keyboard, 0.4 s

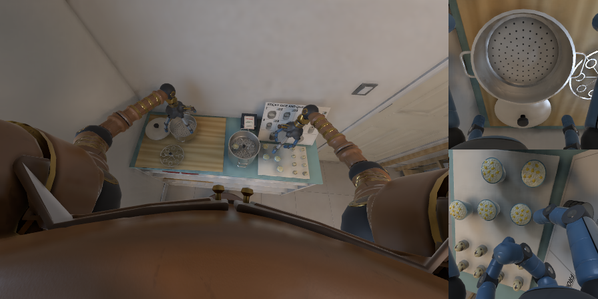R 400 946 457, -27 94 -22, 63 34 70, 96, tips 0 -141 158, 35 0 179, 0 -26 113, -34 0 179. L -309 907 612, 0 100 -1, 67 0 -74, 195, tips 0 124 169, 123 0 170, 0 -124 170, -124 0 170. Base. Camera 1050, 0 92 39, 100 0 0

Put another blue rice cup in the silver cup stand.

R> a14 f42 s13 x1 L> x1
